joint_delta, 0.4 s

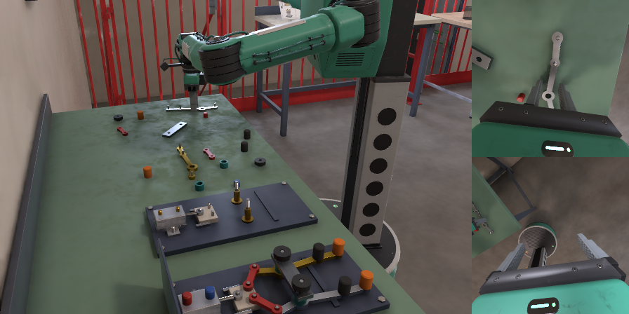R joints 94 64 -67 120 -74 112 -116, 456 -323 1143, -1 0 -100, -9 -100 0, 110. L joints 81 23 -94 101 80 -85 -105, 534 29 879, -1 0 -100, -6 -100 0, 34. Torso joints 630. Base. Camera 471 1393 1397, -5 -88 -47, -100 6 0

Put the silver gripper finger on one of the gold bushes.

L497500497500492504502466
